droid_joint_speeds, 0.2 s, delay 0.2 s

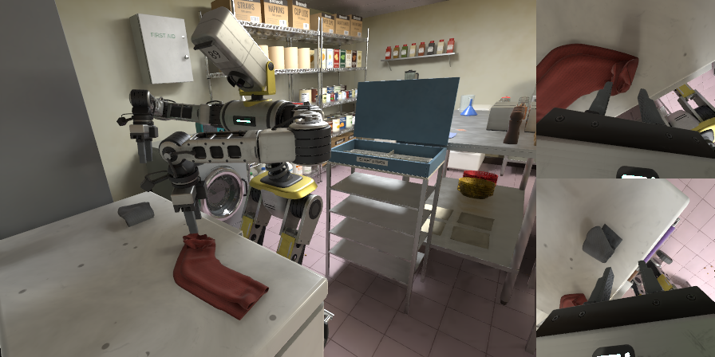R joints 104 68 -85 124 -81 94 -80, 374 -250 1031, 16 7 -98, -67 -72 -16, 44. L joints 91 42 -91 101 100 -86 17, 426 141 934, -11 -13 -99, -66 -73 17, 46. Torso joints 388. Base. Camera 717 721 1266, -66 -67 -34, -70 71 -6

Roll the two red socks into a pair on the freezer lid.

[0.00, 0.00, 0.00, 0.00, 0.00, 0.00, 0.00, 0.60, 0.01, -0.23, -0.25, 0.32, -0.62, -0.02, 0.59, 0.58, 0.000, 0.000, 0.000, 0.00]
